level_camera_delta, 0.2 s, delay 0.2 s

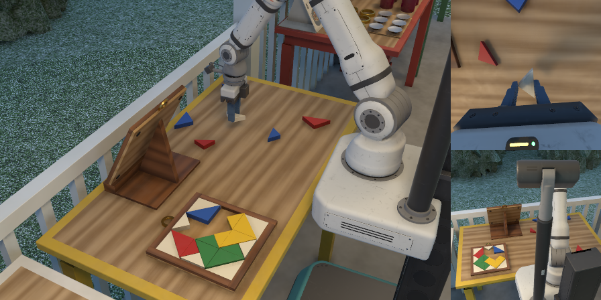R 21 882 1375, 0 100 0, 39 0 92, 33. Base. Camera 960, 0 60 80, 100 1 0

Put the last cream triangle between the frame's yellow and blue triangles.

R495501411499502500496 B500500500
